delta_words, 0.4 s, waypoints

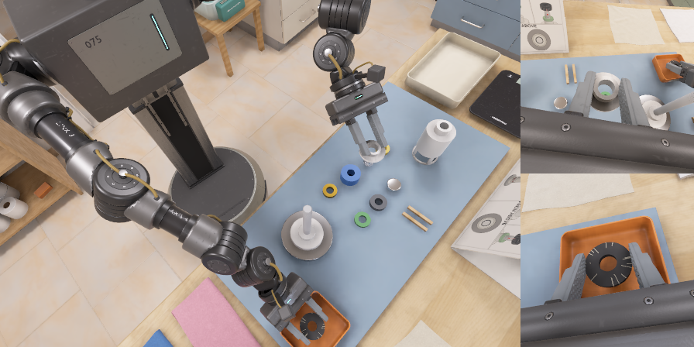R 23 785 8, 58 62 -53, -68 0 -73, 54. L 169 579 349, 36 55 -76, -91 0 -42, 30. Base. Camera 840, -11 88 45, 99 12 0

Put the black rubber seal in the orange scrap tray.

R right 1 down 12 away 1 tipaway 0 close 3 L right 0 close 3 B500500500
